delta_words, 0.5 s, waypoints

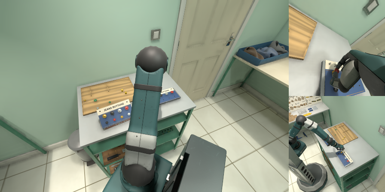R 70 694 679, 0 100 0, 19 0 98, 5, tips 18 32 106, 18 60 108, 7 44 69. Base. Head -60 46. Camera 748, 0 72 70, 100 0 0

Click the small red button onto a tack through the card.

R right 75 down 19 near 14 cw 7 close 2t500501499i500498499m500500500 B500500500
